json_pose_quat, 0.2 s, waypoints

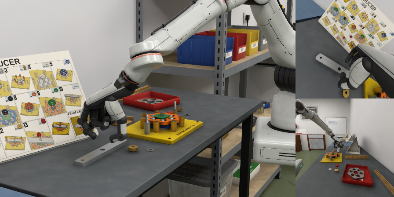R 613 387 35, 0 0 -100, 96 -27 0, 29, tips 23 31 155, 24 101 157, 9 62 105, -14 57 94, -30 56 85. Base. Camera 159 1693 501, 23 -94 -24, -97 -24 0
{"arm": {"position": [0.613, 0.387, 0.035], "rotation": [0.002, -0.798, -0.602, 0.002], "gripper": 0.029, "thumb": [0.023, 0.031, 0.155], "index": [0.024, 0.101, 0.157], "middle": [0.009, 0.062, 0.105], "ring": [-0.014, 0.057, 0.094], "little": [-0.030, 0.056, 0.085]}, "base": [0.000, 0.000, 0.000]}

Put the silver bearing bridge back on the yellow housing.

{"arm": {"position": [0.614, 0.390, 0.021], "rotation": [0.001, -0.796, -0.606, 0.002], "gripper": 0.027, "thumb": [0.024, 0.032, 0.156], "index": [0.023, 0.100, 0.157], "ring": [-0.014, 0.057, 0.093]}}
